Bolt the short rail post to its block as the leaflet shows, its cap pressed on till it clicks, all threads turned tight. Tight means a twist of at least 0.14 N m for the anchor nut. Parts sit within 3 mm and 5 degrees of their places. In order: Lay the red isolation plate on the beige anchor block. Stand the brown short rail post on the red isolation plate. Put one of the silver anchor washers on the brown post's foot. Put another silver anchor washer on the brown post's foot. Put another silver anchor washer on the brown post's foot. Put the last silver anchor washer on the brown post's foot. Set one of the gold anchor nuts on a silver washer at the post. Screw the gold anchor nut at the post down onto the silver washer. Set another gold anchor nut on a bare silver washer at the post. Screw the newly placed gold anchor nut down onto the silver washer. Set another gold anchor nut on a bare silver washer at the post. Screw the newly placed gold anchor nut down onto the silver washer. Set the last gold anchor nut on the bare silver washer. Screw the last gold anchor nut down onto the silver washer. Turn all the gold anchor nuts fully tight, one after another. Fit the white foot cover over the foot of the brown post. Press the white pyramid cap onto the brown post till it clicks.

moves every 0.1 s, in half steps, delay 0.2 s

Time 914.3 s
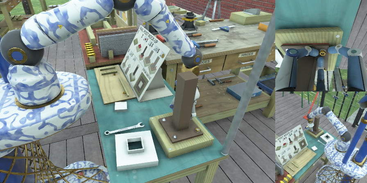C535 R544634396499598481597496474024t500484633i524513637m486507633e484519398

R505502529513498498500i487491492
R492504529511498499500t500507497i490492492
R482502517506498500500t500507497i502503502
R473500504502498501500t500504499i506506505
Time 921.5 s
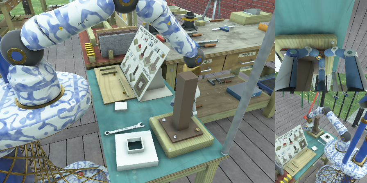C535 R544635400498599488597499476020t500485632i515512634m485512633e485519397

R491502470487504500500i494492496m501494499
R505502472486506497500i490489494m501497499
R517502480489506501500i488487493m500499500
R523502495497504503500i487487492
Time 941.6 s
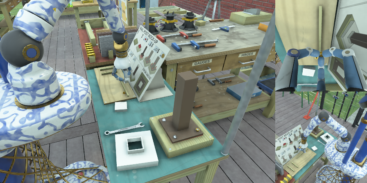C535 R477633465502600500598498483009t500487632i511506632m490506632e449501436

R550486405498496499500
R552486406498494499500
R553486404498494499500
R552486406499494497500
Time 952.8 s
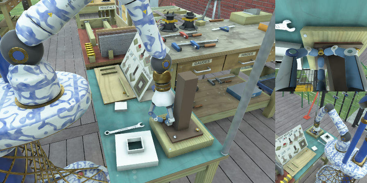C535 R523634388511598483597486482018t500483633i515508633m486508632e474502400

R496502530511504504500t500504499
R483504520507500504500
R473500504503498503500
R472500491501496503500m500498500
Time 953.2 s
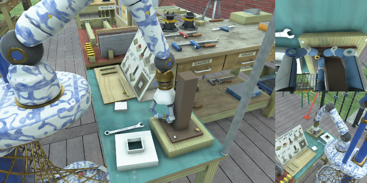C535 R523634393508599490597490478017t500483633i514509633m486509632e475503396

R480500479498496499500m501495499
R492500472495496496500t500499500m503494498
R510498476489498494500m502496499
R523498482485498493500m500498500
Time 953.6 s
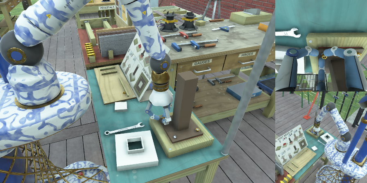C535 R519634391508599490598490480018t500484632i515508633m485510633e475501395

R528500492491500495500i495501498m499500500
R525502506500504500500i494501498
R516500520508506503500i497500499
R506500532511508504500t500502500i499500500
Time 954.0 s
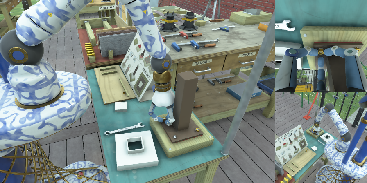C535 R523634388511598483597486482018t500483633i515508633m486508633e474502400

R496502532511504504500t500504499
R483502520507500504500t500505499i501500501
R472500501503498503500
R472500491501496503500t500501500
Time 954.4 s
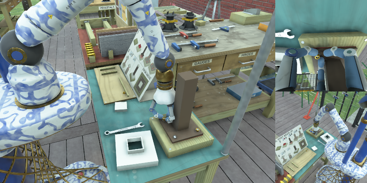C535 R523634393508599490597490478017t500483633i514508632m485509633e475503397

R482500479498496499500t500499500m502495499
R494500475495496496500m503494498
R510498476489496494500m502496499
R521498482485498493500i497501499m500499500
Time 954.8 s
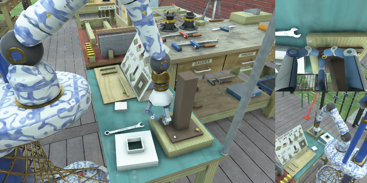C535 R519634391508599490598490480018t500484633i516508633m485510633e474501395

R528500492i495501498
R525502506500504500500i494501498
R516502520509508503500i497500499
R506500532512508502500
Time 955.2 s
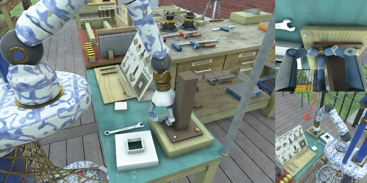C535 R523634388511598483597486482018t500483633i515508633m486508633e474502400

R496502532511504504500t500504499i500500501
R484502522507500504500i501500500
R474500502503498503500
R472500491501496503500
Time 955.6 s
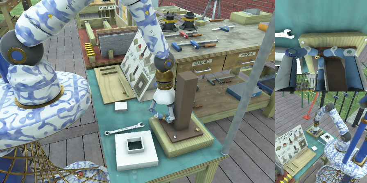C535 R522634393508599490597490478018t500484633i514508633m486510633e475502396

R480502479497496501500t500499500m501495498
R492500474492496497500m502494498
R510498476490496492500m501496498
R520498479488498492500i497501500m500498500
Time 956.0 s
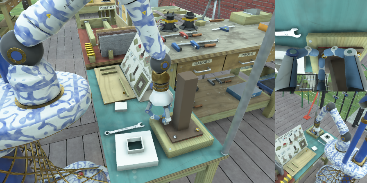C535 R519634390508599489598490480018t500484633i516508633m486510633e475501395

R518500485489498494500i495501499m499500500
Ri493501499
Ri494500498
hold
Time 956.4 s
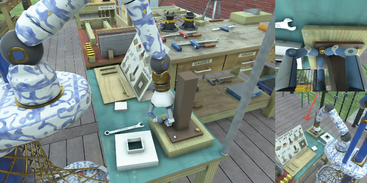C535 R522634387512598483597485483019t500483633i517509633m486508632e474502400

R500498500500502500500
R510500508502502501500
R518500515505504504500i499498500
R515500524509506503500i501499500
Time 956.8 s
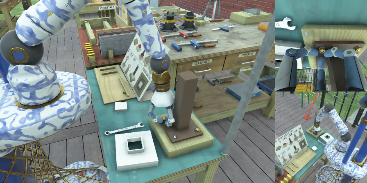C535 R522634387512598482597485483017t500483633i512509632m485508632e474502401

R506500532514508503500t500502500i502500501
R496502532511504504500
R484502518507500504500t500505498
R472500501503498503500t500502499i501500500
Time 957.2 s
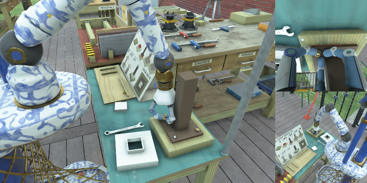C535 R523634392509599489597489477018t500481634i513508632m485508632e475503397

R470500490501496503500m501498500
R482500479498496499500t500499500m502495499
R494500473493496496500m503494498
R510500476489496494500m502497499
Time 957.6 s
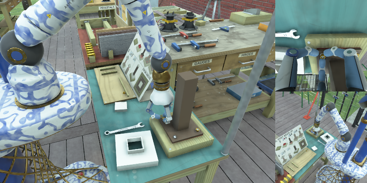C535 R519634392507599491597491479019t500484632i514508632m484512634e475501395

R523500482487498494500m500499500
R528500492i495501499
R525500506500504500500i494501498
R516500520508508503500i497500499
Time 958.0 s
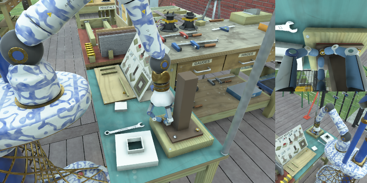C535 R522634388511598484597486482019t500483632i518508633m486508632e474502399

R507500530511508504500t500502500i499500500
R496502532511504504500
R483502520507500504500t500505499
R474500502503498503500i501500500
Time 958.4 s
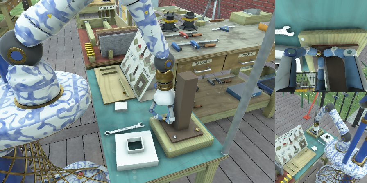C535 R523634392509599488597489478018t500481634i514508632m486508633e475503397

R472500489499496502500t500500499
R480500479498496499500t500499500m501495498
R492500474495496496500m502494498
R510498476489496494500m501497499
